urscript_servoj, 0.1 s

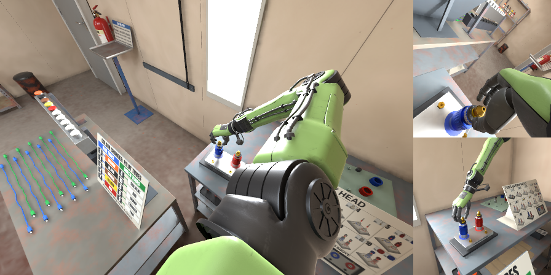R joints -52 88 91 3 71, 363 -509 989, 6 -11 -99, 96 28 2, 32, tips 15 23 124, 24 70 125, 6 70 125, -10 40 66. Torso joints 892. Base. Head -52 50. Camera 97 -61 1643, 40 -51 -77, -79 -61 0
servoj([-0.9006, 1.5393, 1.5956, 0.0580, 1.2406])
rq_move(170)
set_thumb([0.015, 0.023, 0.124])
set_index([0.024, 0.070, 0.125])
set_middle([0.006, 0.070, 0.125])
set_ring([-0.010, 0.040, 0.066])
set_torso([0.892])
set_base([0.000, 0.000, 0.0000])
set_head([-0.9089, 0.8728])

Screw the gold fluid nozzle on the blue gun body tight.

servoj([-0.9010, 1.5403, 1.5949, 0.0587, 1.2426])
set_thumb([0.015, 0.024, 0.124])
set_middle([0.006, 0.071, 0.125])
set_ring([-0.010, 0.040, 0.065])
set_torso([0.890])
set_base([0.000, 0.000, 0.0001])
